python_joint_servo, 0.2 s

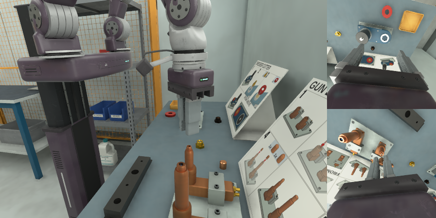R joints 18 43 13 92 0 32 -58, 472 -325 188, 0 0 -100, -64 77 0, 15. L joints 4 14 24 107 0 35 -4, 411 209 282, 1 0 -100, 0 100 0, 94. Torso joints 885. Base. Camera 516 -682 350, -25 91 -32, 97 25 -5
right.servo_j([0.320, 0.752, 0.223, 1.612, 0.004, 0.554, -1.021])
right.gripper.move(0.015)
left.servo_j([0.062, 0.239, 0.420, 1.863, 0.005, 0.608, -0.067])
left.gripper.move(0.094)
torso.move(0.885)
base.move(0.000, 0.000, 0.000)

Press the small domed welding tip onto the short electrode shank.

right.gripper.move(0.000)
